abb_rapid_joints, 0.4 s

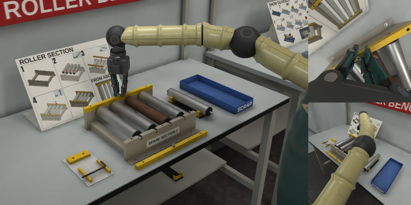R joints 110 -19 67 41 -55 -87 92, 828 354 118, 0 0 -100, -60 -80 0, 18. Torso joints 504. Camera -442 853 783, 78 -41 -47, -46 -89 -1
MoveAbsJ [110.4,-18.9,67.0,41.0,-55.2,-86.6,91.6], vmax, fine, tool0;
g_MoveTo 17.7;
Set_torso [504.5];

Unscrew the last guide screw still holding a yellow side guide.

MoveAbsJ [113.3,-18.1,62.4,44.9,-49.7,-83.7,139.3], vmax, fine, tool0;
Set_torso [505.6];
